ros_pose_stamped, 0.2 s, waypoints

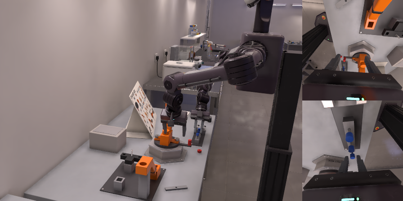R 322 -77 877, -5 57 -82, -100 -9 0, 25. L 359 310 1014, 3 -42 -91, 100 8 0, 76. Base. Camera 43 1473 1525, 34 -90 -29, -93 -36 4
right_pose: {position: {x: 0.3220, y: -0.0771, z: 0.8774}, orientation: {x: -0.705, y: 0.643, z: 0.222, w: 0.201}}
right_gripper: {position: 0.0247}
left_pose: {position: {x: 0.3595, y: 0.3105, z: 1.0140}, orientation: {x: 0.660, y: 0.719, z: -0.148, w: 0.160}}
left_gripper: {position: 0.0763}
base: {forward: 0.0000, left: 0.0000, turn_left: 0.000}

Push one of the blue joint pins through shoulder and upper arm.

right_pose: {position: {x: 0.3212, y: -0.0725, z: 0.8710}, orientation: {x: -0.705, y: 0.643, z: 0.222, w: 0.201}}
left_pose: {position: {x: 0.3594, y: 0.3103, z: 1.0142}, orientation: {x: 0.660, y: 0.719, z: -0.147, w: 0.160}}
base: {forward: -0.0001, left: -0.0001, turn_left: 0.000}
